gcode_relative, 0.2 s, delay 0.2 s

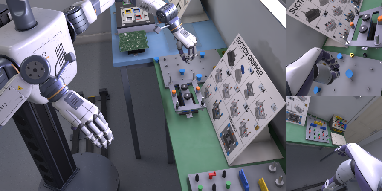R 478 -262 1129, 0 0 -100, 100 0 0, 96, tips 15 -12 123, 21 106 124, 4 106 125, -13 107 122, -28 104 102. L 475 440 915, 0 0 -100, -98 18 0, 6, tips 15 -36 124, 24 -57 125, 7 -58 125, -10 -42 57, -22 -41 52. Base. Camera 934 -709 1754, -40 65 -64, 89 45 -10

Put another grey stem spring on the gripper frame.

T2 G91 G1 X22.9 Y-31.1 Z12.4 A-0.2 B-0.3 C5.3 S0.0
T2 M100 (thumb) 0.0 1.3 0.0
T2 M100 (ring) 0.1 0.1 1.0
